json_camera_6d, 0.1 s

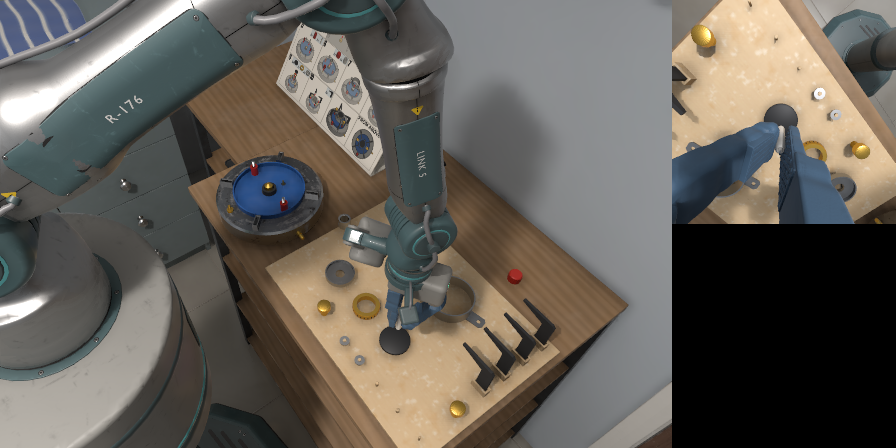R 102 152 868, -2 63 78, -93 -30 21, 7. Camera 893, -1 -62 -78
{"arm": {"position": [0.102, 0.152, 0.868], "rotation": [-0.365, 0.717, -0.594, -0.931, -0.296, 0.215], "gripper": 0.007}}

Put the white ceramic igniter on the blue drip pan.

{"arm": {"position": [0.093, 0.110, 0.893], "rotation": [-0.358, 0.726, -0.587, -0.934, -0.287, 0.213], "gripper": 0.005}}
